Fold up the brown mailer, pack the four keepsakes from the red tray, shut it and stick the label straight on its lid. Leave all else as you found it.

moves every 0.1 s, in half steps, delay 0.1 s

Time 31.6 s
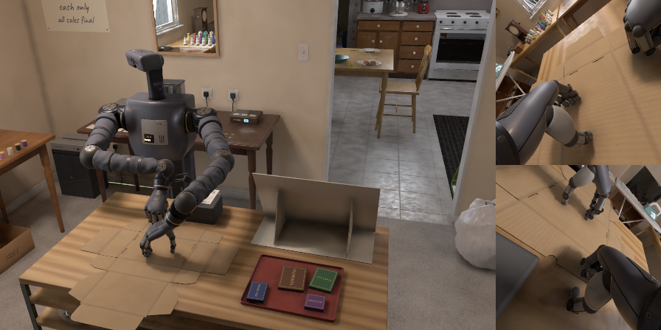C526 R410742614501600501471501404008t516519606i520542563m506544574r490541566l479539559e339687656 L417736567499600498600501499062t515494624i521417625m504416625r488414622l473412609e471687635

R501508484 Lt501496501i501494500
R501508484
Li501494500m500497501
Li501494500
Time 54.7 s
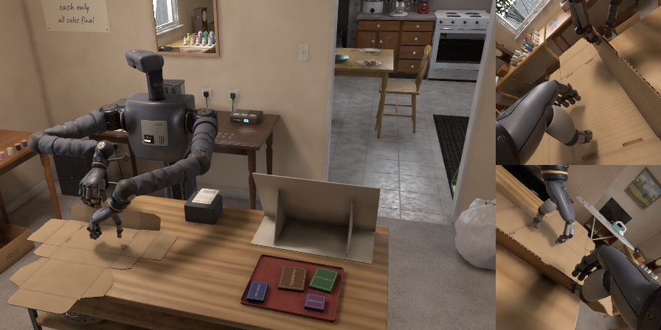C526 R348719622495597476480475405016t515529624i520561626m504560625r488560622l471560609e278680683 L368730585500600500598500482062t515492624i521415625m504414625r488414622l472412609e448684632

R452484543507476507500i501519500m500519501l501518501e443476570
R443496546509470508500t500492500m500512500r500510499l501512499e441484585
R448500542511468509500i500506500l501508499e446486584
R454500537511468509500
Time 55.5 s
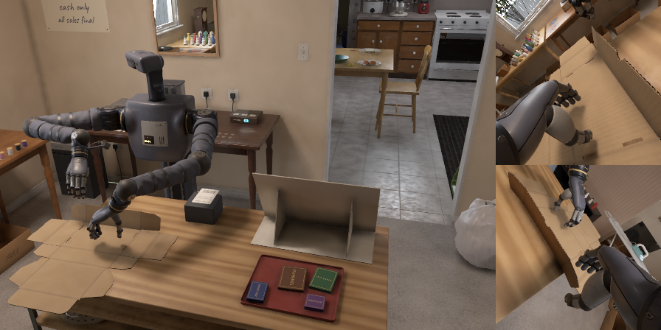C526 R330715639490599486523489403057t515510624i521583626m504583625r488583622l473586609e261673712 L368730585500600500598500482062t515492624i521415625m504414625r488414622l472412609e448684632

R445498550509472508500
R463498533505482503500
hold
R500500500502498501500
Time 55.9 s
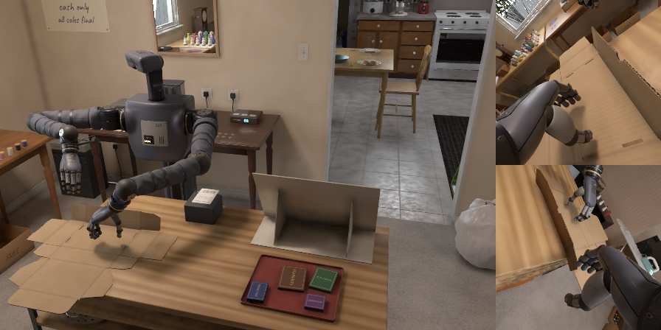C526 R320715647488599489538494408057t515510624i521583626m504583625r488583622l473586609e257672729 L368730585500600500598500482062t515492624i521415625m504414625r488414622l472412609e448684632

hold
hold
hold
Rt500498500i500504500m500495498r500499500
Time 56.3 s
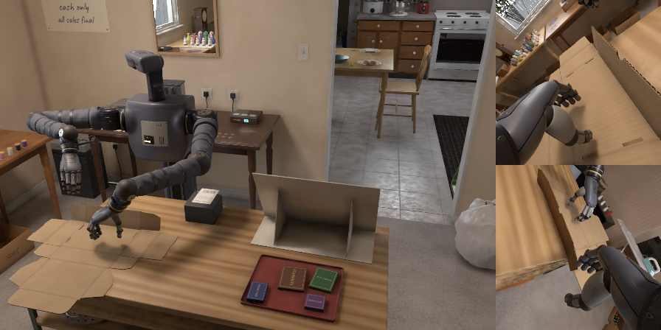C526 R321715647488599489539495408057t515510624i521583626m504583625r488583622l473586609e257672729 L368730585500600500598500482062t515492624i521415625m504414625r488414622l472412609e448684632

Rt500491501i498511501m500481489r500485495l500495501
Rt500483500i496518499m501468472r501465478l503472494
Rt500481499i495517498m502469461r502463459l507453472
Rt500487498m501483464r502476457l505464455
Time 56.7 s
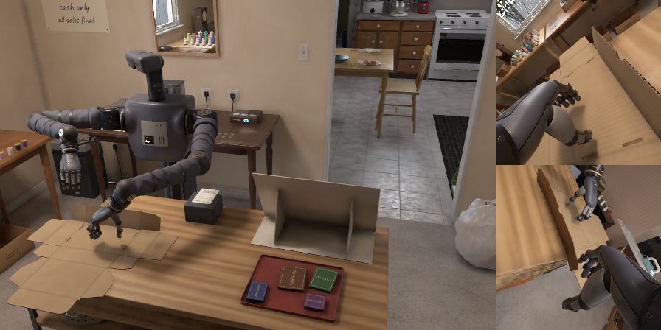C526 R321715647488599489539495408064t515497625i518598626m505554604r488554606l475564607e257672729 L368730585500600500598500482062t515492624i521415625m504414625r488414622l472412609e448684632

Rm500496482r501492473l502486461
Rm501498493l500500480
Ri500501500m501499497r500500497l500500496
Rr500500498l501500498
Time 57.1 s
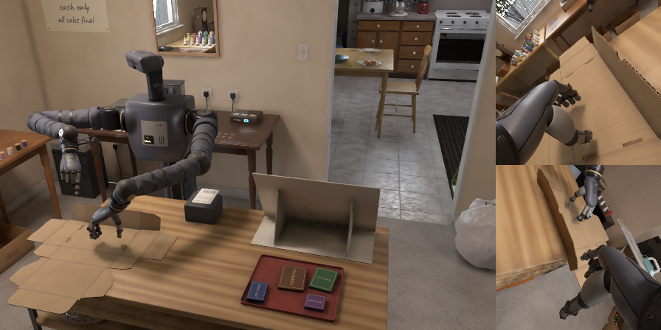C526 R321715647488599489539495408071t515488623i515605624m506543577r490539570l478539562e257672729 L368730585500600500598500482062t515492624i521415625m504414625r488414622l472412609e448684632

Rr500500498
R497502501502498501500r500500498 L497504501
R496506502r500500498 L496508499
R497516501502498501500l500501499 L496518499
R498526499 L498528499
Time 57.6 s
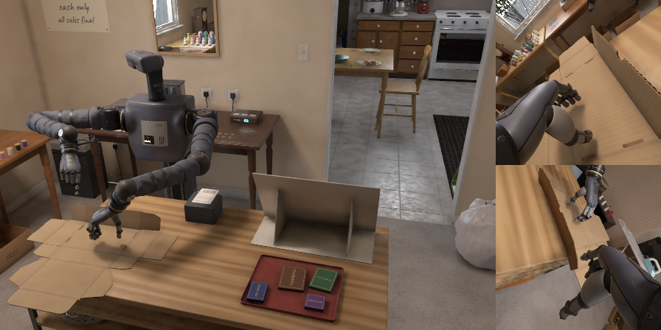C526 R320715647487599490540496408071t515488623i515605624m507543575r490539568l479538560e257672729 L368731585500600500598500482062t515492624i521415625m504414625r488414622l472412609e448685632

R499532497r500501499 L500534500e496512502
R498532499 L500534500e496510502
R498532499 L501536503e498516503
R498532499 L503548502e498522503
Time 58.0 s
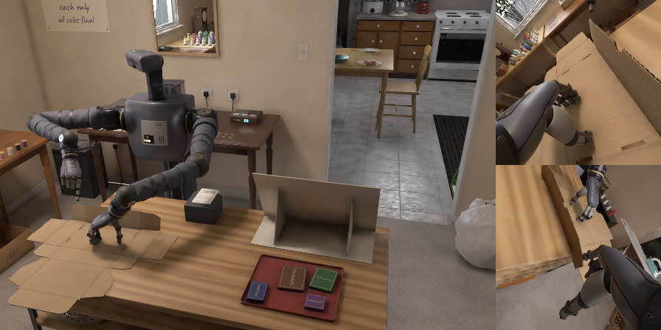C526 R320721647487599490540496409071t515488623i515605624m507543575r490540567l479539559e257673729 L367736585499600500598500482063t515493624i521415625m504415625r488414622l472412609e447687632

R498532492 L504550501i500499501m500499501
R498532484 Lt501497501i501498501
R494514465500508500500 Lt502496501m500498501
R492494447500518500500 Lt502495501i501497501m500497501
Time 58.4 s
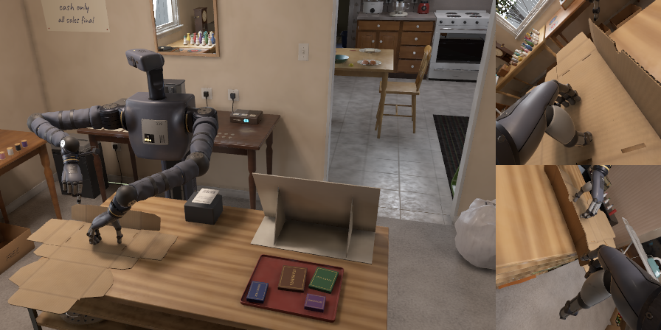C526 R320728647487599490540496409071t515488623i515605624m507543575r490540567l479539559e258675728 L367736585499600498598501482063t514495624i520417625m504416625r488414622l472412609e446687632

R499486432501524498500 Li502497501
R511488430503528499500e520498420 Lt502494501i502496501
R526492436502532501500e527494410 Lm500497501
R538494443499532502500i500503499 Lt503494501m500497501
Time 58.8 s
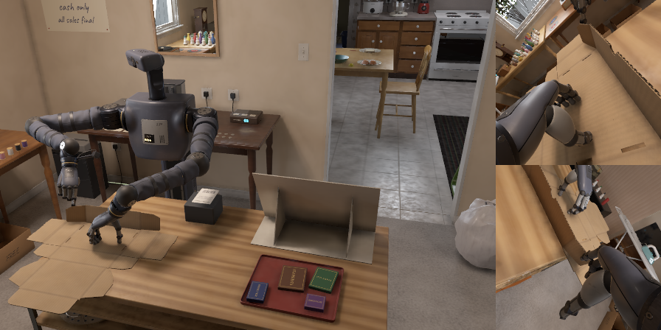C526 R320726636486599493525497403070t515488623i515603625m507543575r490540567l479539559e260675716 L367736585499600498598501482063t514494624i520416625m504416625r488414622l472412609e447687632

R551494460500530500500 Li502496501m500497501
R558492474500528500500i500504498
R560492482500526500500i500504499 Lt503494500i502496500m499496501
R555496486500522500500
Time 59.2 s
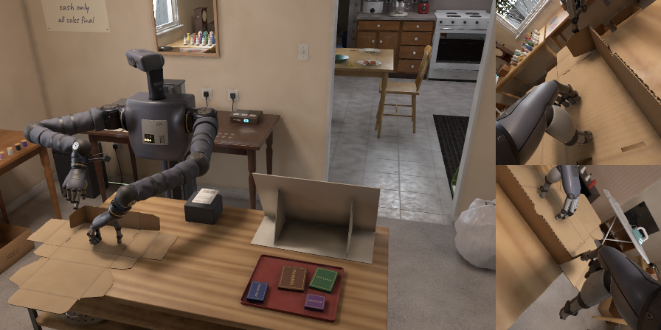C526 R330724628484599496502496400071t515488623i515605624m507543575r490540567l479539559e268675697 L367736585499600499598501482063t515493625i521416626m504415626r488414622l472412609e447687632

R536500490500514500500 Lt503494500i502495499
hold
Ri501501500 Lt503493501
hold
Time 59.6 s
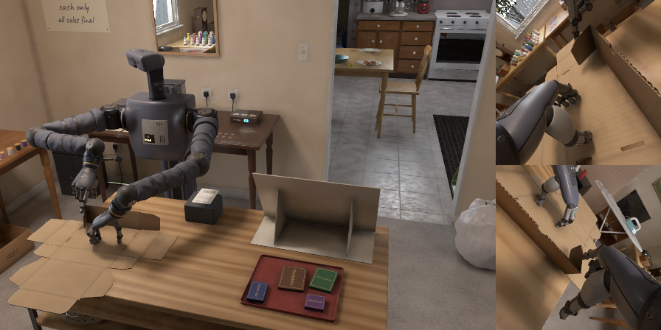C526 R338722627484599497491496401072t515488623i514607623m507543575r490540567l479539559e274676687 L367736585499600498598501482064t514493624i522413625m504414625r488414622l472412609e446687632

Ri501499500 Li500498500
Ri501499501
R499506490i502499501 Lt504492501i499499501
R499508487
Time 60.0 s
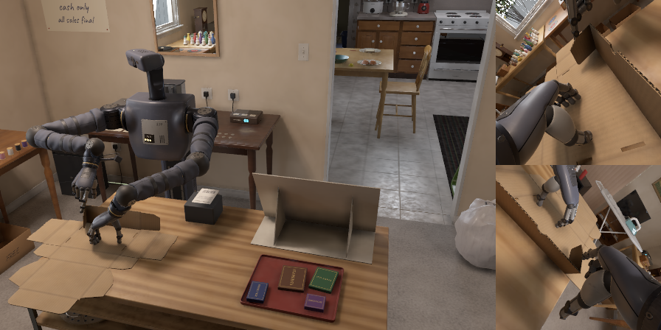C526 R338722628484599497491496401072t515488623i515607623m507543575r490540567l479539559e274676688 L367736585499600498598500482064t514493624i522413625m504415625r488414622l472412609e446687632

R498510484 Lm500497501
Ri501499500 Lt504491500i499500500
hold
Lt505491500i499501500
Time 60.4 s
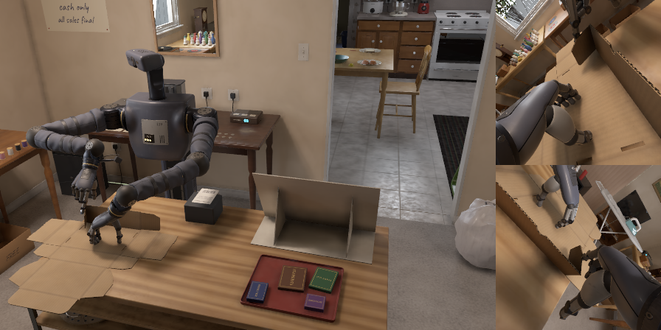C526 R338723626484599497491495401071t515488623i516604624m507543575r490540567l479539559e274676687 L367736585499600498598500482064t514493625i522413626m503414625r488414622l472412609e446687632

Ri500502499
Ri500503499 Li499502500
R498508492t500503501i500497501 Lm501497501
R504506483501502498500t500511501i500488501e506492492
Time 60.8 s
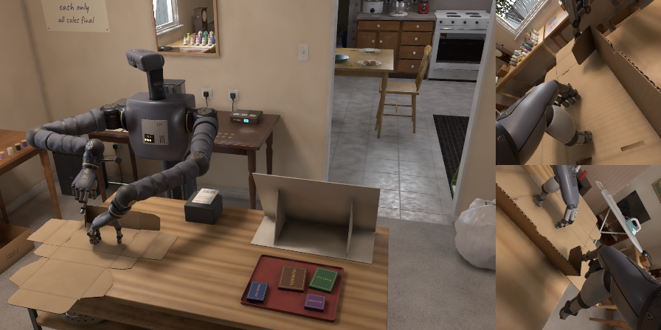C526 R338723626484599497491495401070t515488623i515603625m507543575r490540567l479539559e274676687 L367736585499600498598500482064t514493624i522413625m503414625r488414622l472412609e446687632

R512506474501504496500t500511501i500488501 Li499503500
R517510471499506494500t500511500i500490496 Lt506490500i498503500
R517518468499508494500t500509495i500491488
R518526466497508493500t500511489i501489484 Li498504500
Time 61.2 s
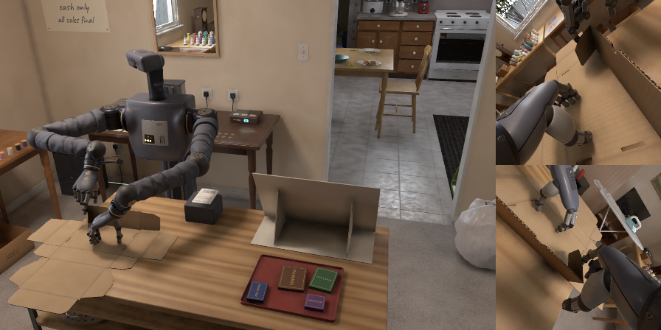C526 R341724623487599496487495401048t515502624i515588623m507543575r490540567l479539559e277676684 L367736585499600498598500482064t514493624i521413625m504414625r488414622l472412609e446687632

R519532465497508493500t500512484i500502502 Lt506489500
R517530468497506493500t501511487i500509510
R513522473499504494500t501512493 Lm501497502
R506516480499504497500t501509497 Lt506488501i499504501
